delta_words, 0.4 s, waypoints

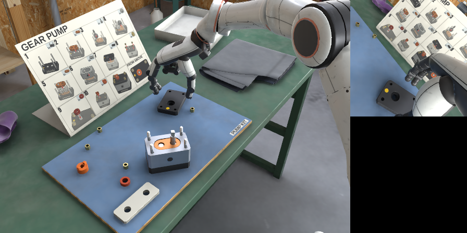R -11 640 894, 0 100 0, -95 0 31, 86, tips 21 13 177, 34 120 178, 9 120 178, -14 57 94, -31 56 85. Base. Camera 708, 0 64 77, 100 0 0

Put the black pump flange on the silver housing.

R left 1 down 36 near 1 close 1t500500500i500500500r500500500l500500500 B500500500
